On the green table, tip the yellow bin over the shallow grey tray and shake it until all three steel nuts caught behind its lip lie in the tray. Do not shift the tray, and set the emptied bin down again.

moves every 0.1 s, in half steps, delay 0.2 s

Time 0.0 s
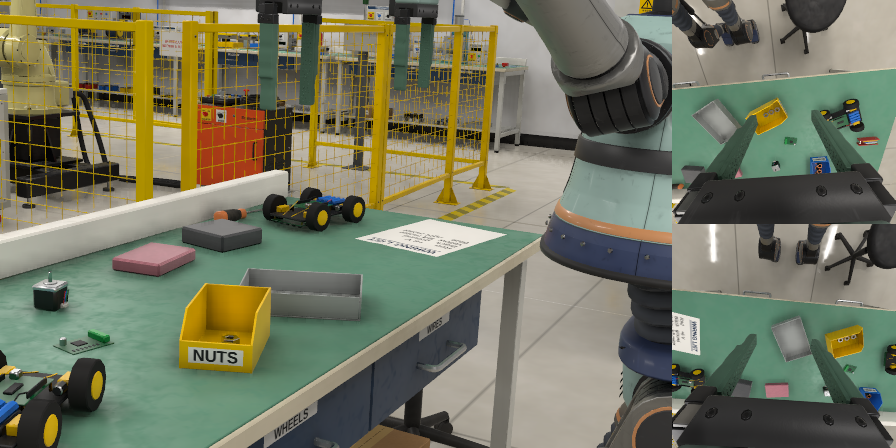C513 R531530633500600500454500411080e580492680 L486531544500600500453500412080e540477497

hold
L502506494
L506518485500498503500
L507530473501492508500
L506538467504486515500
L505544469505482521500
L504550473507480525500
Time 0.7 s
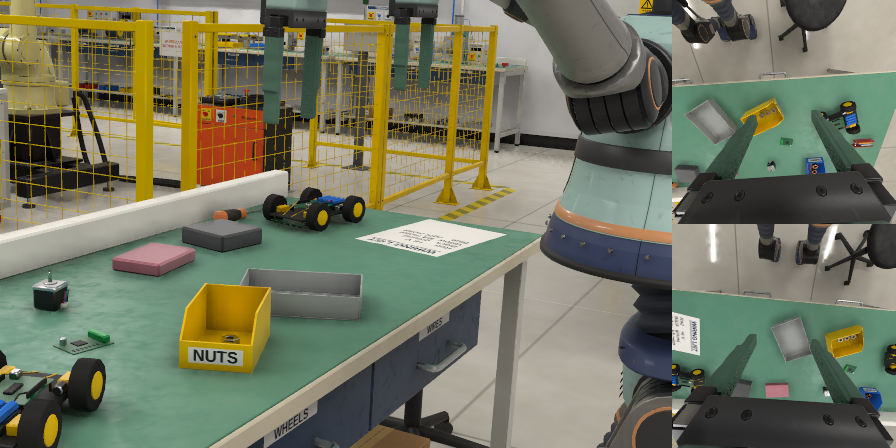C513 R531530633500600500454500411080e580492680 L488536540496600501456499410080e542480493

L501552481506478526500
L498554489506476526500
L494552498506476526500
L491552509506478526500e511548481
L487556522507480525500e500530493
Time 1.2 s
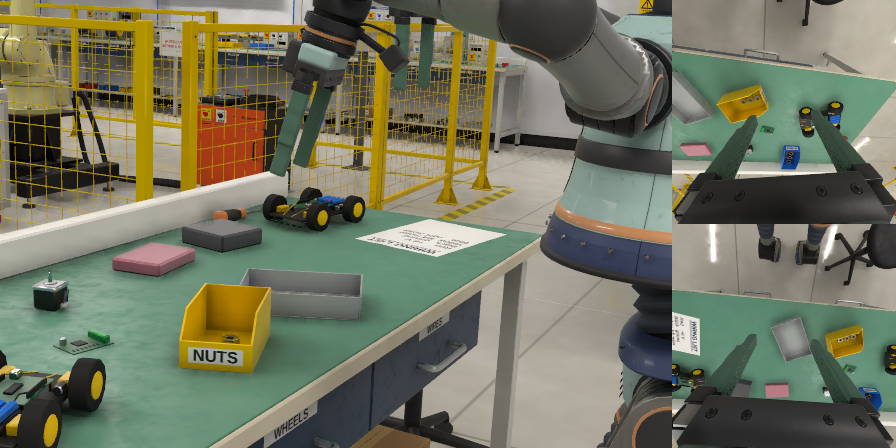C513 R531530633500600500454500411080e580492680 L488550535471596505476498403080e548499477

L486560534507482522495e475556504
L485556539504488515500e456610513
L487542532501494506500e454636527
L491532530e461616534
L491528530e469580537
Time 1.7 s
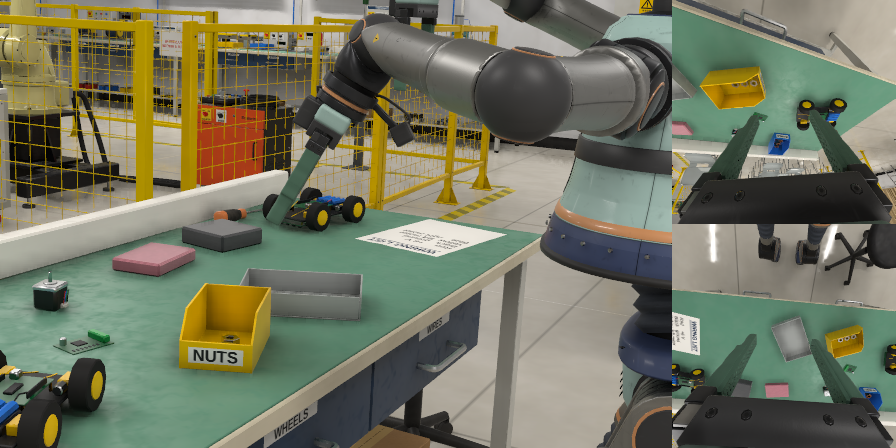C513 R531530633500600500454500411080e580492680 L485565544454588504491500400075e544518476

L490532535500500500495
L483542552
L478552573500500500496
L475552585
L474550589499500502495
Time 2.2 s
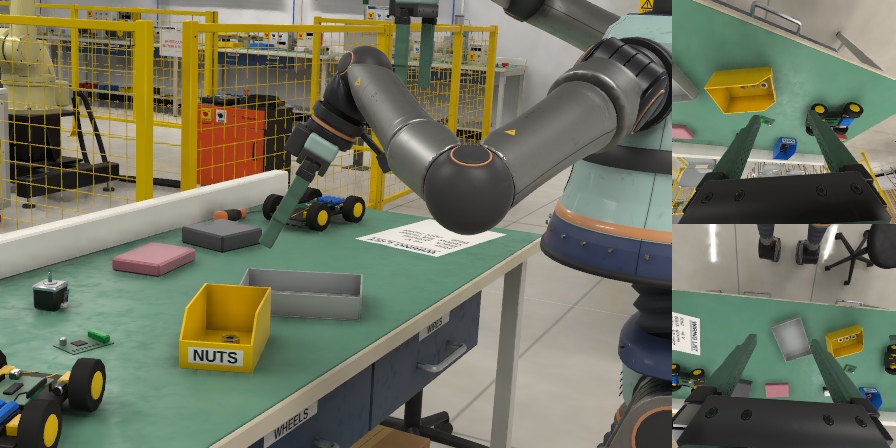C513 R531530633500600500454500411080e580492680 L482575555454588504491501400066e535543488

L475546588
L474544587500500500496
L473542591
L473540591502500501495
L475534580
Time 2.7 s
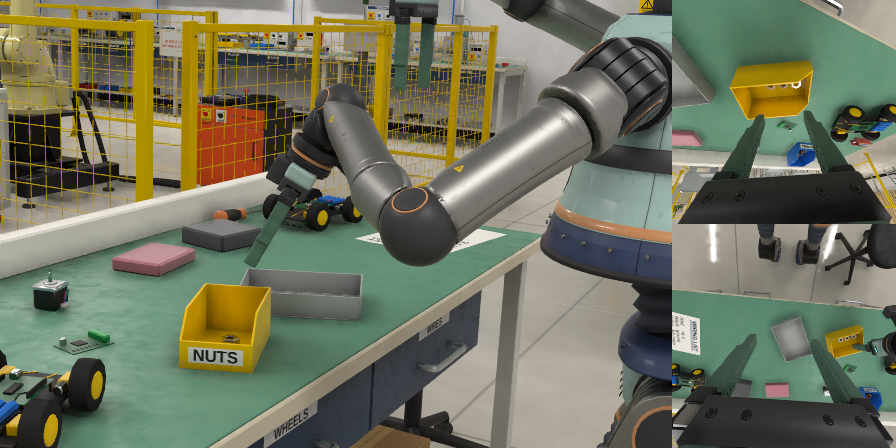C513 R531530633500600500454500411080e580491680 L475588580454588503491499400057e525558512

L479528566502500501496
L484520547
L490514532
L494504515
L499502504
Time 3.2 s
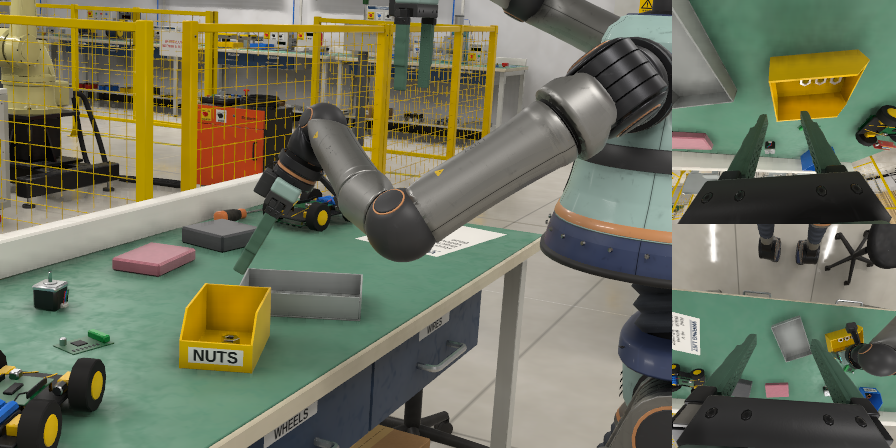C513 R531530633500600500454500411080e580492680 L469595598453588504492500400048e522562531

hold
hold
L494518505
L486536510500502497494
L480550511
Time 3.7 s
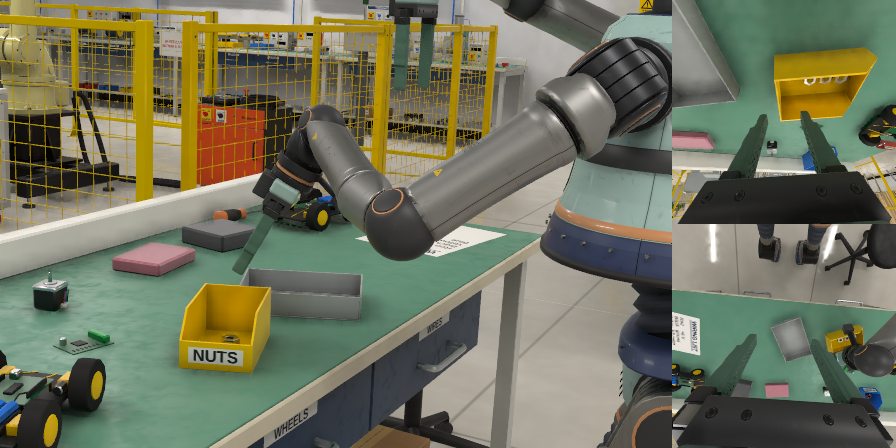C513 R531530633500600500454500411080e580492680 L469596600453588504491500400048e522562533

L479558510500502500489
L481554506
L485544504502502501488
L488532504
L492520501500500500500
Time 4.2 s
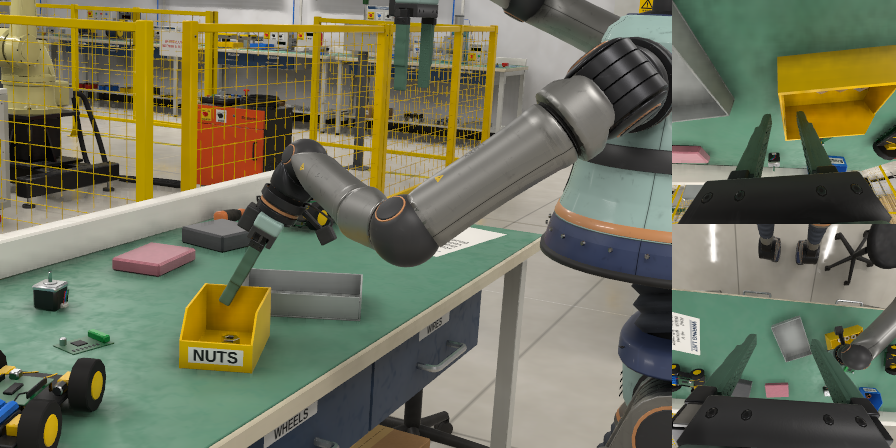C513 R531530633500600500454500411080e580492680 L464610602454589504490500401032e524565536

L497510500
hold
L500500500
L500498500500500500476
hold
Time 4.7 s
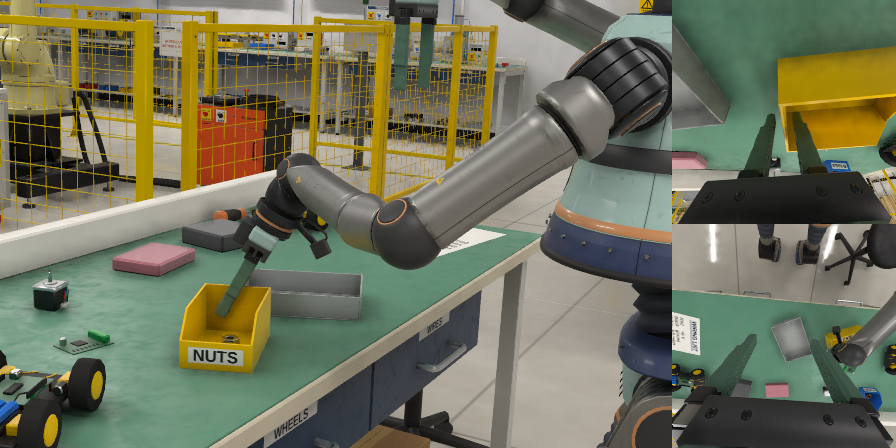C513 R531530633500600500454500411080e580492680 L462614603454589505490500401024e525566537

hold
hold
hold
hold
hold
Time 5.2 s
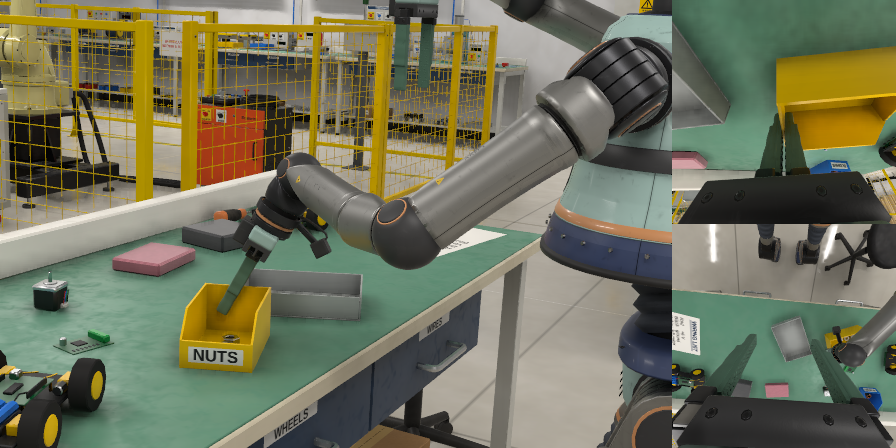C513 R531530633500600500454500411080e580492680 L462614603454589505490500401003e525566537

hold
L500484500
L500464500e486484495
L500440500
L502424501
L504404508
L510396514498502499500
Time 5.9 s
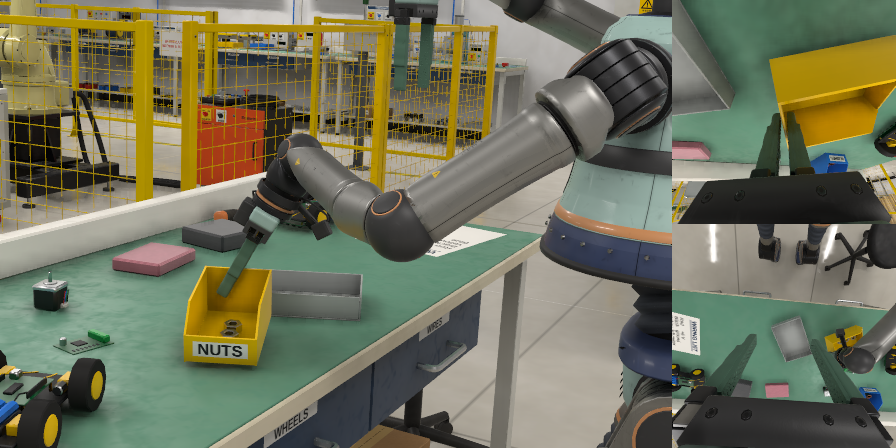C513 R531530633500600500454500411080e580492680 L462605603454588505489500401011e523563536

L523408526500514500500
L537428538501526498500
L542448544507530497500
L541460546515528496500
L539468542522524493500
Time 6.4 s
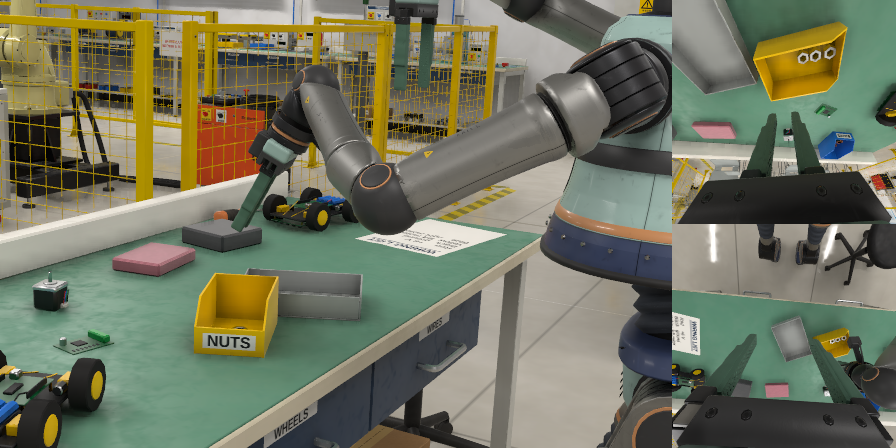C513 R531530633500600500454500411080e580492680 L469581609455588512477502403021e518556540

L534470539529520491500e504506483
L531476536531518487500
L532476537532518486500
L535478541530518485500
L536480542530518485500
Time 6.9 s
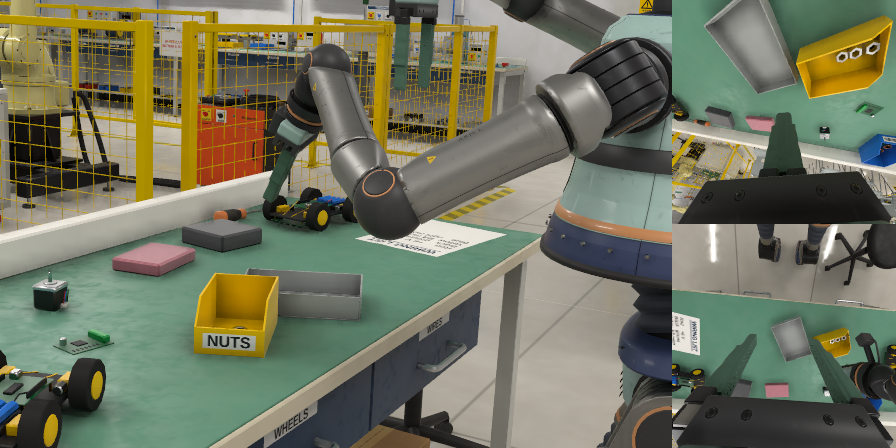C513 R531530633500600500454500411080e580492680 L479572620468585541459527413000e519557538

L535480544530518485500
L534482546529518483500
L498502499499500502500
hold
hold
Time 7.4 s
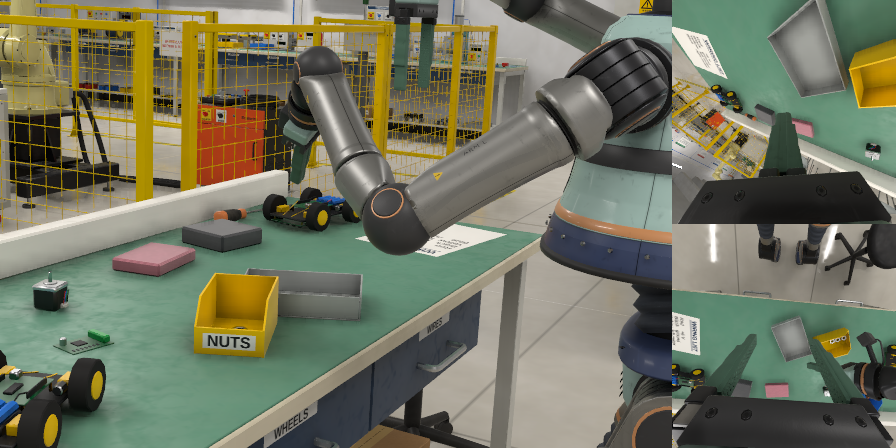C513 R531530633500600500454500411080e580492680 L488567631488575565452553430000e522562538

hold
hold
L493510495497496500518
L489520492494494501500
L485526490489490502500
L484528489485484504500
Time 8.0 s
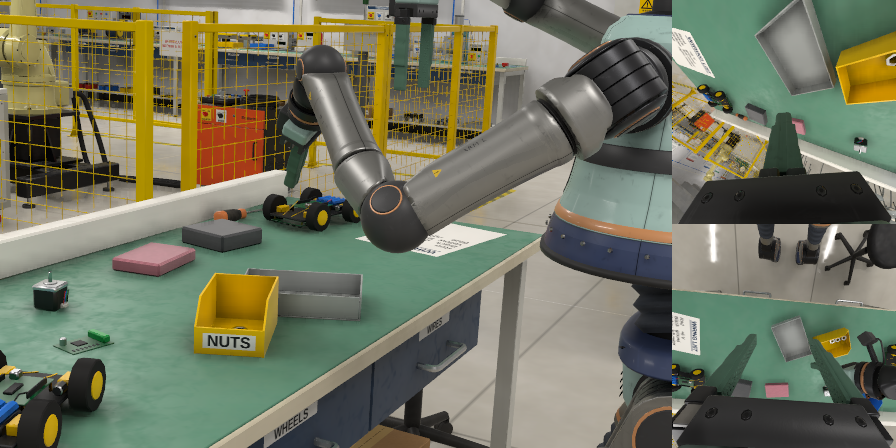C513 R531530633500600500454500411080e580492680 L485569628482578560453546425000e521561537

L482530487481480506500
L481532485478478507500
L481534485478476507500
L481534485478476507500
L480534483478478507500
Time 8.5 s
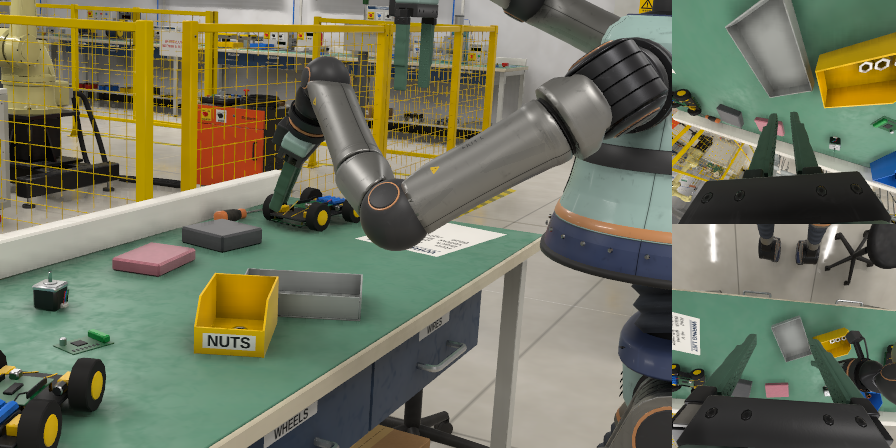C513 R531530633500600500454500411080e580492680 L481577624470585544464532412018e521560540

L481532485478478507500
L483532483478478507500
L483532483478478507500
L481534485481480506500
L483534486485486504500
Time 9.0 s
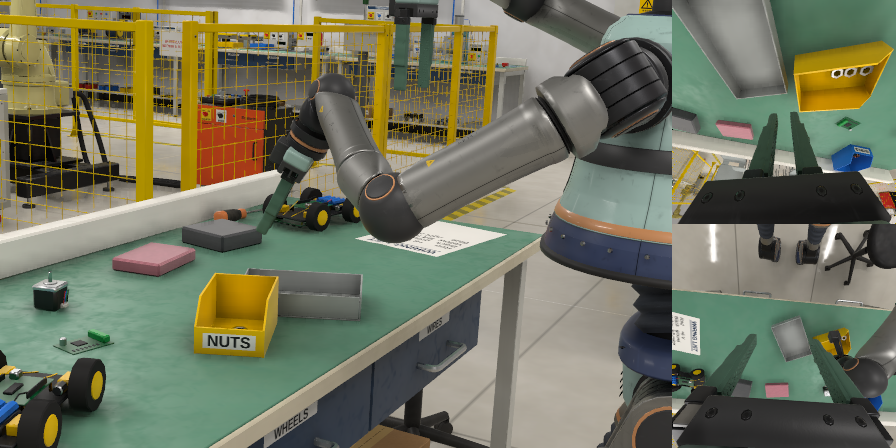C513 R531530633500600500454500411080e580492680 L475586620458589518483512402018e521560546

L485530487490492503500
L489524492
L493514495
hold
hold
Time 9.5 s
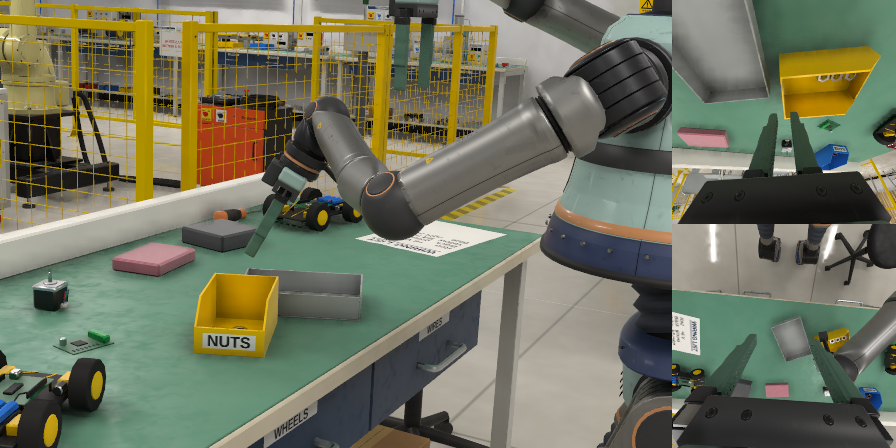C513 R531530633500600500454500411080e580492680 L471595617453588502494499400018e521560550

hold
L494518501
L486538502501502498500
L482556502
L480560501502502501500
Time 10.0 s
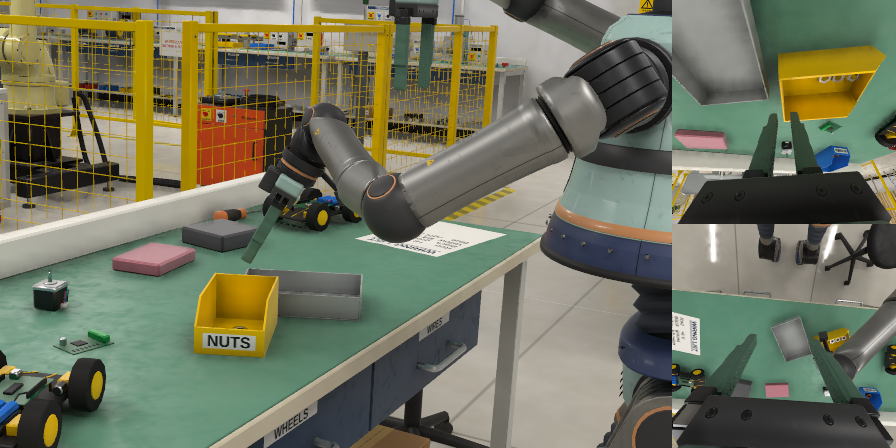C513 R531530633500600500454500411080e580492680 L470598617453588503494500400018e522561550

L480552501502502501500
L483544500
L489532502
L494522501
L497510500
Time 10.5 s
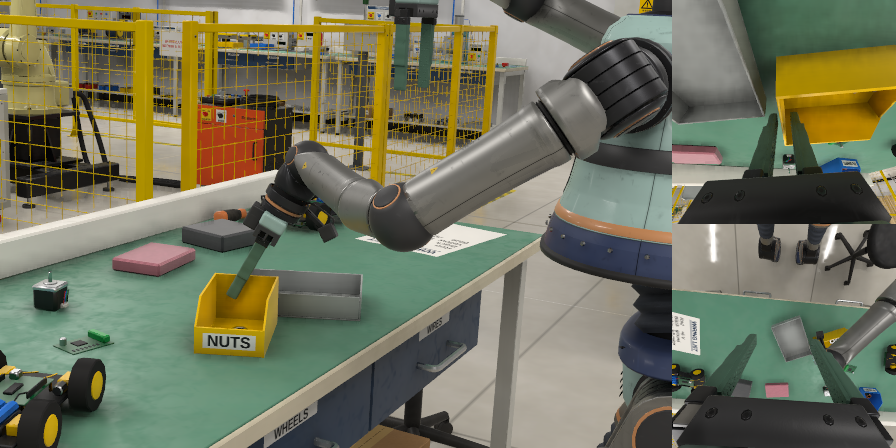C513 R531530633500600500454500411080e580492680 L464612617454589504492500400018e524564551

hold
hold
L500500500500500500482
hold
hold
hold
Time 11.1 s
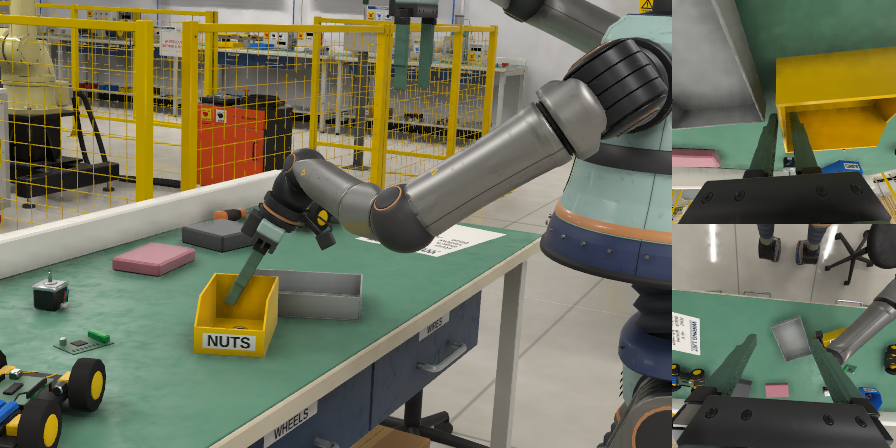C513 R531530633500600500454500411080e580492680 L464614617454588504492501400013e525564551

hold
hold
L500482500
L500462500
L498440499e483478496
L502422501e480470498
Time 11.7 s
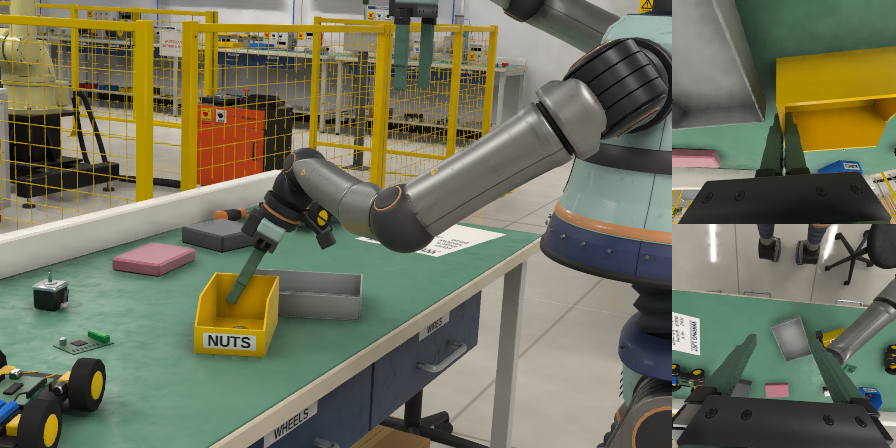C513 R531530633500600500454500411080e580492680 L464613617454588504492501400003e524564551

L504404505
L509396511498504499500
L522410520498514499500
L534426529500526500500
L541446531506530499500
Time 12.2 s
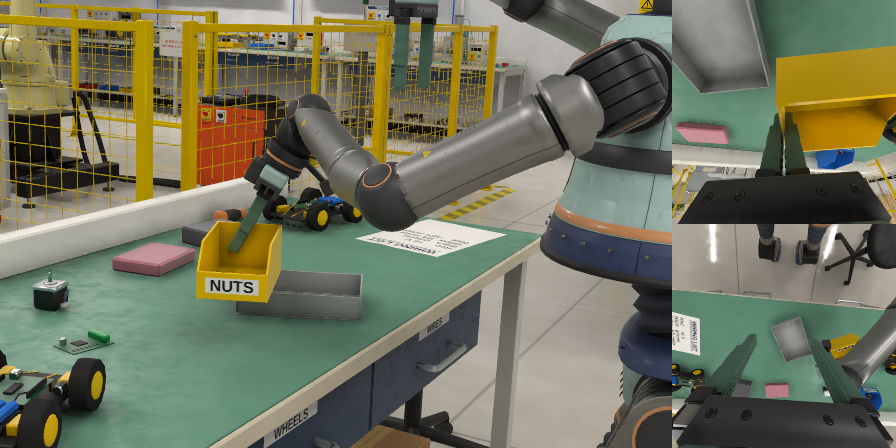C513 R531530633500600500454500411080e580492680 L465591618454588505491501400003e519556552

L541458531514530498500
L537468531522526493500
L534470529527520490500
L532472527530518489500
L530474526530518489500e504512476
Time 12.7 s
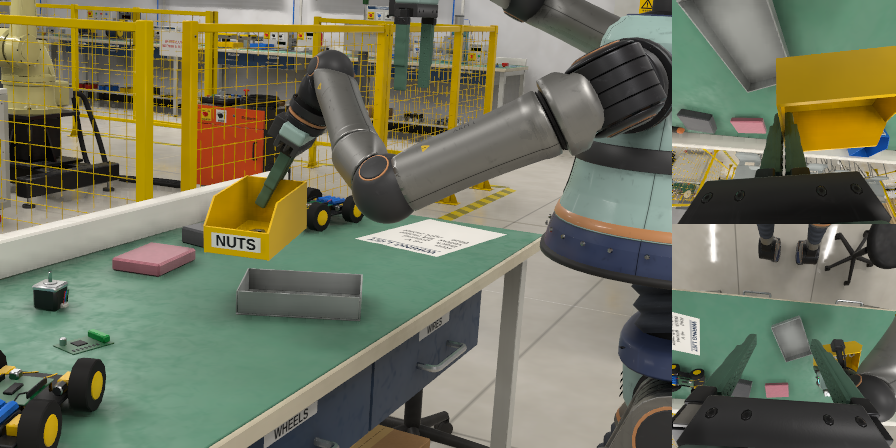C513 R531530633500600500454500411080e580492680 L475576626459588525467511406003e518555550

L534476529529520486500
L534478529528520485500
L534482529528518485500
L534482531529518483500
L531484529523514484500
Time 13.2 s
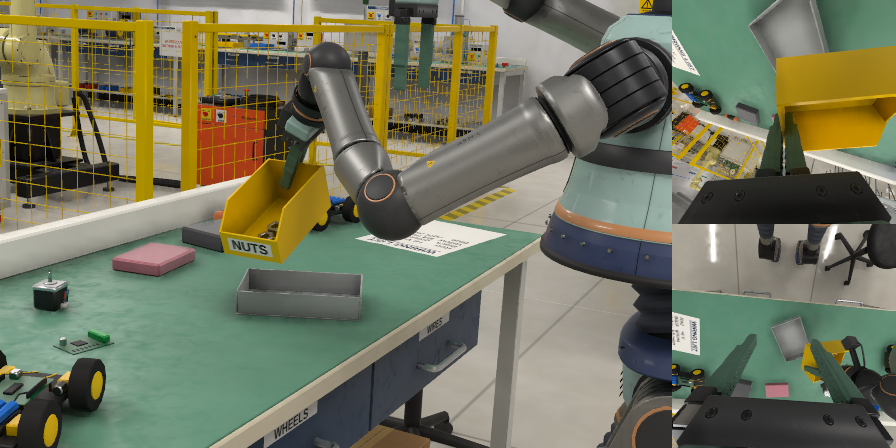C513 R531530633500600500454500411080e580492680 L485569634478580555454541421003e520559545

L525488527519510487500
L520492527514506490500
L517496521506504495500
L511496512
L503498502500500500500
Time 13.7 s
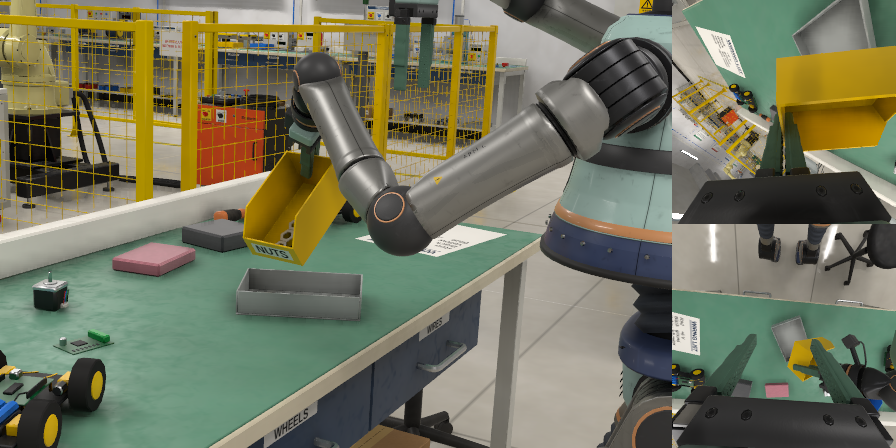C513 R531530633500600500454500411080e580492680 L492566642496568573453563438003e523564545

hold
hold
L502498504505500496500
L504496508513500492500
L506496512520498485500
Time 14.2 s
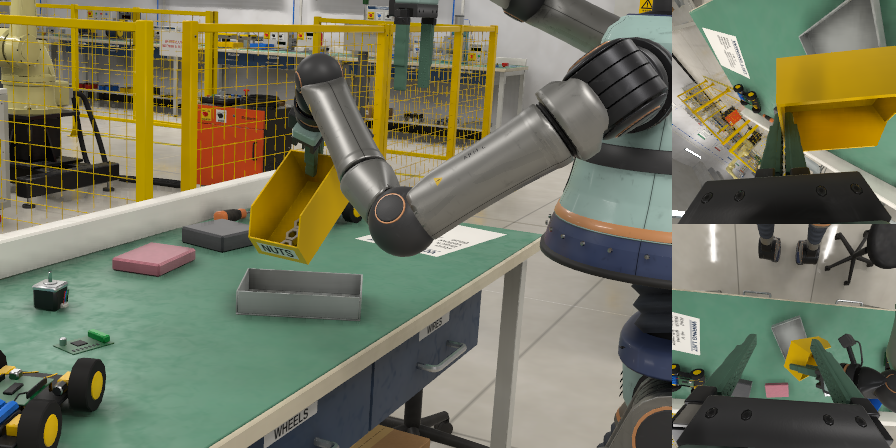C513 R531530633500600500454500411080e580492680 L494565643497567574454565440003e524564546

L506494512525498481500
L505494511528498481500
L503496507530496482500
L502498504529496479500
L502498501529498479500
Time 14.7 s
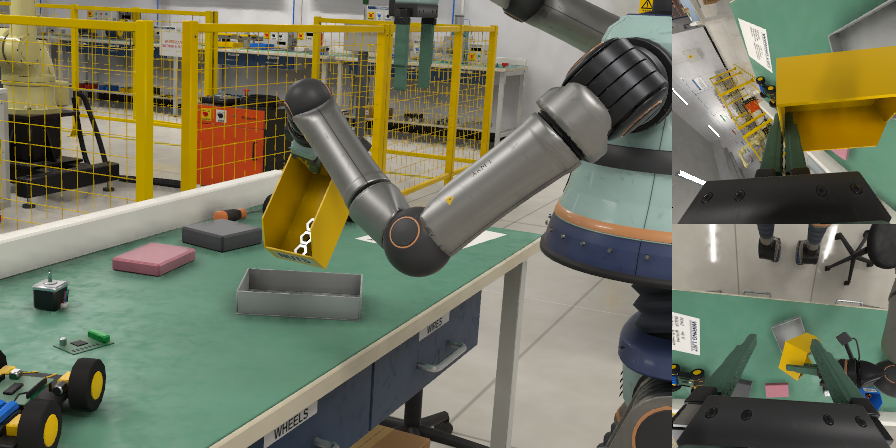C513 R531530633500600500454500411080e580492680 L495564646505548587467583456003e529570545

L500500500529498479500
L497502498528498481500
L496504495528498481500
L494506491528498481500
L494506491529498479500
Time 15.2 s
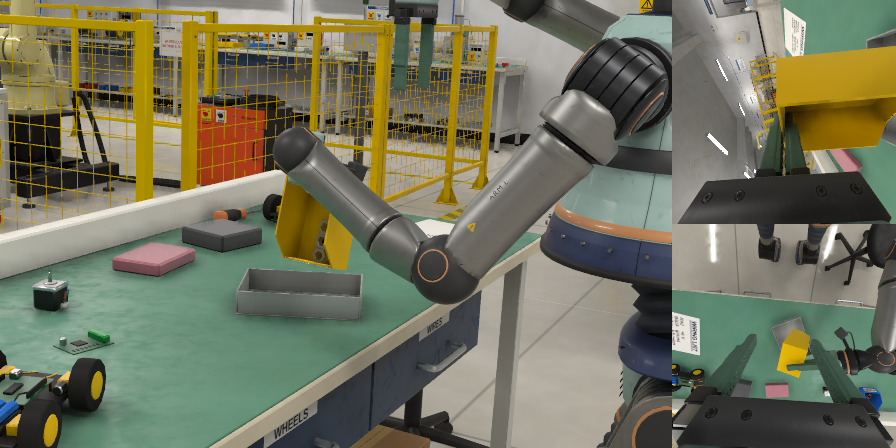C513 R531530633500600500454500411080e580492680 L495564646510521597486597481002e538578545

L491508489529496479500
L490510486530496482500
L490512483530498482500
L491510484525498481500
L489508485520498485500
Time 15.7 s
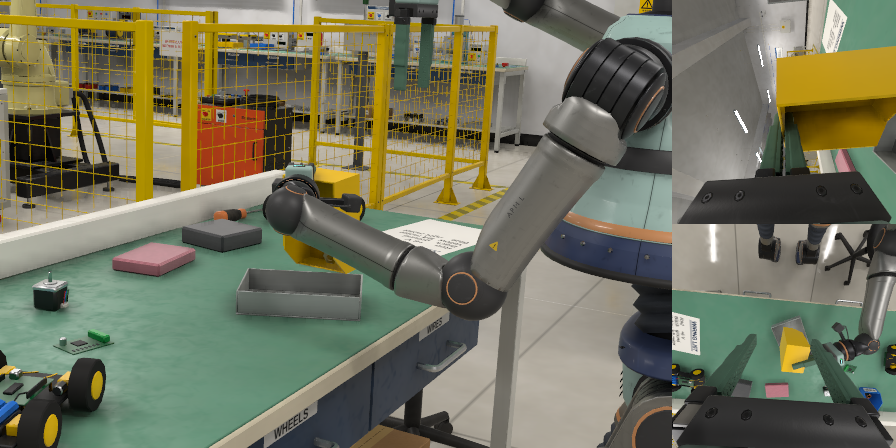C513 R531530633500600500454500411080e580492680 L492567643509491599505599509002e547584548

L481498475514500490500
L475490466509500494500
L489498485506500495500
L505512506507500493500
L498504496509500494500
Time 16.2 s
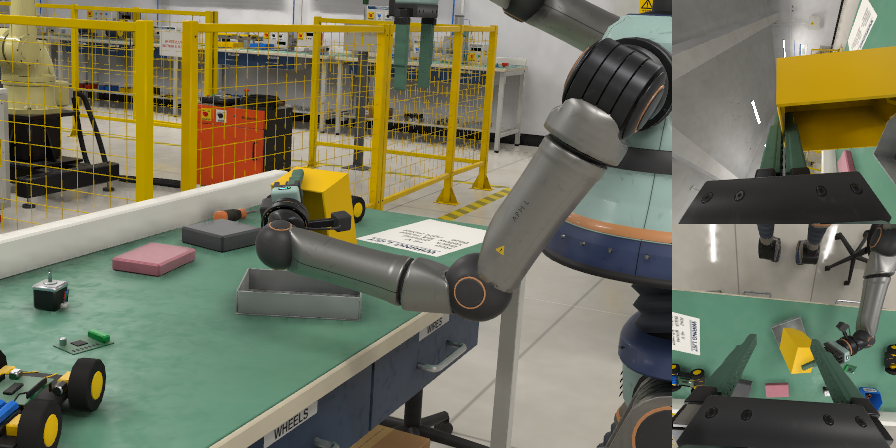C513 R531530633500600500454500411080e580492680 L488567637506476597516596523003e549585549

L481496475508500496500
L490502486508500496500
L505512506507500493500
L496504495507500493500
L480496473506500495500
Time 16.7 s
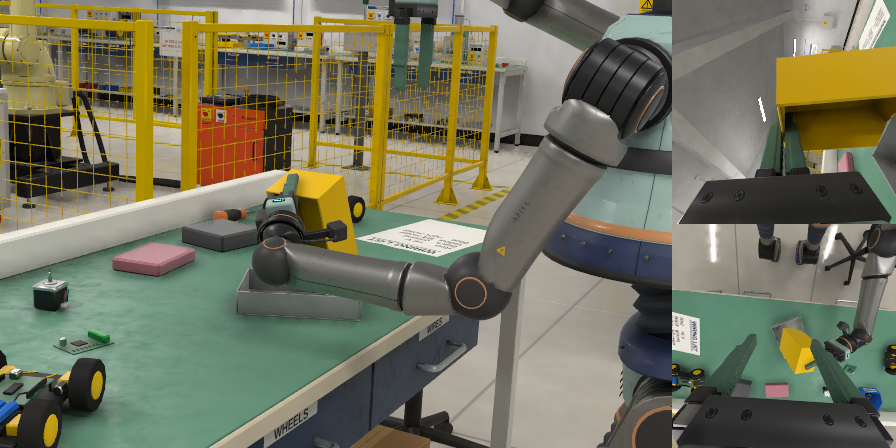C513 R531530633500600500454500411080e580492680 L487569635505468595521593530002e549585551

L490504486508500496500
L509512511508500496500
L511510515
L504504505501500498500
hold
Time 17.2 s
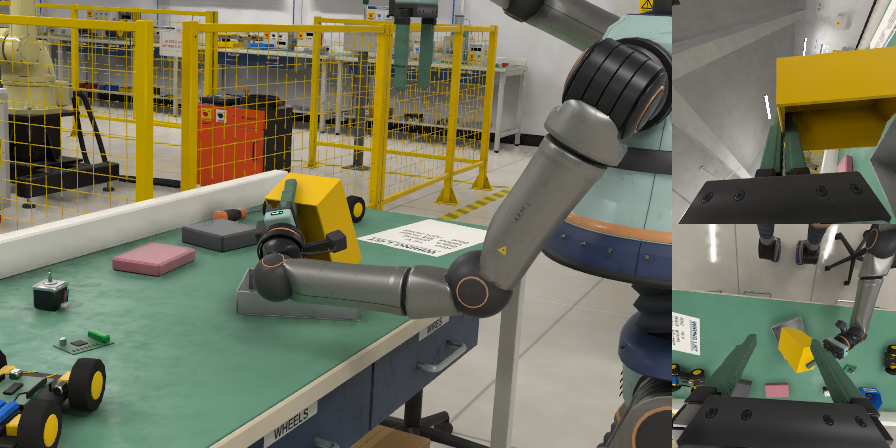C513 R531530633500600500454500411080e580492680 L486570634503462592525590536002e550585552

hold
L502490504495500504500
L502482504487500508500
L505476503481502513500
L505472503476502517500
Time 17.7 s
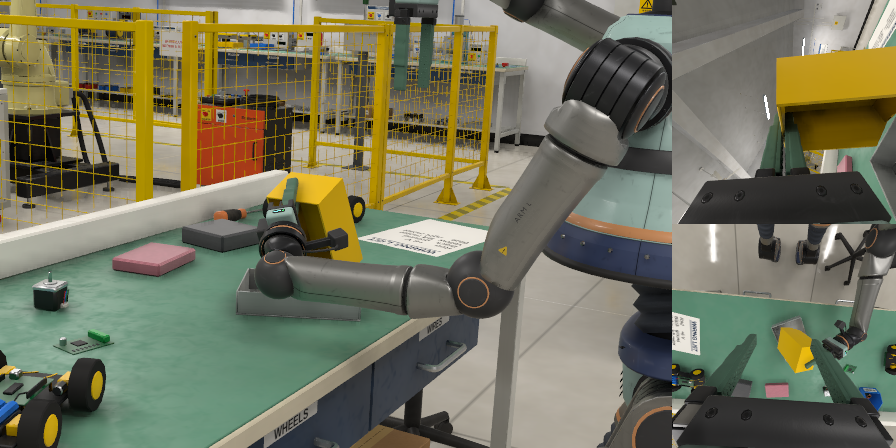C513 R531530633500600500454500411080e580492680 L486569635504465593524591534003e550585552

L505468503472502519500
L503468500469500520500
L501470496471498521500
L499472492471498521500
L495482487470496518500
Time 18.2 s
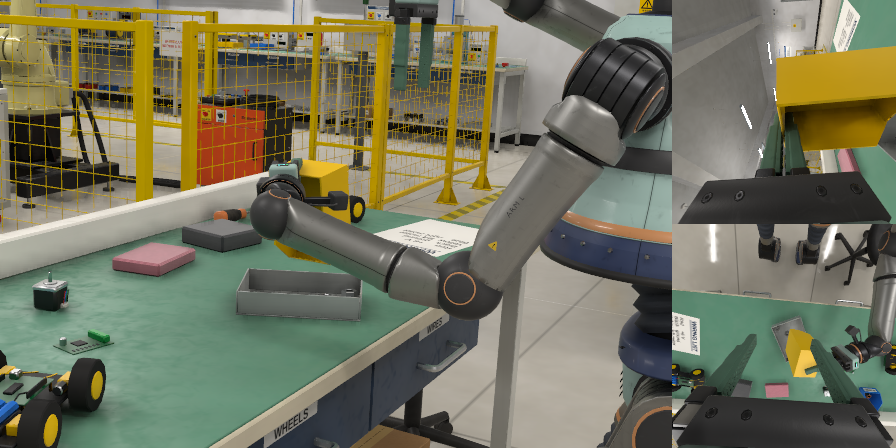C513 R531530633500600500454500411080e580492680 L487561635508490599507599509003e545583545

L493490483469492520500
L491498481470490518500
L488502479469488517500
L486508478469488517500
L486510478469490517500
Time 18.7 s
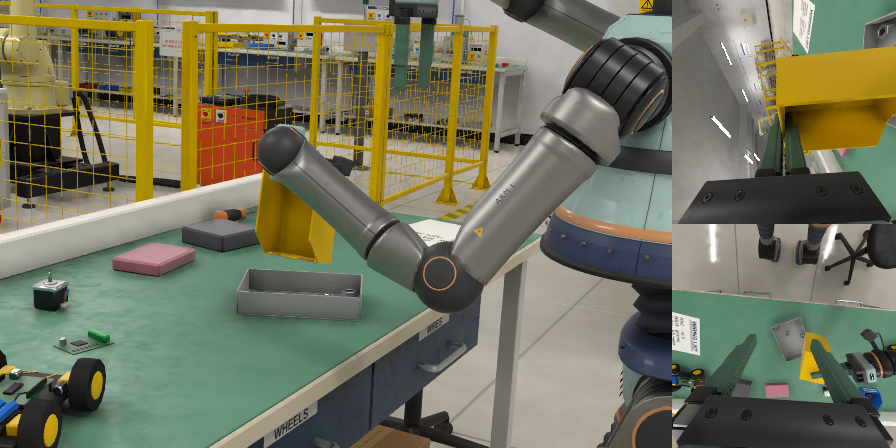C513 R531530633500600500454500411080e580492680 L486558631501520598489597480002e538578536

L483510479468490514500
L483512479468488514500
L482514477468488514500
L480516476466488513500
L481516475465488512500
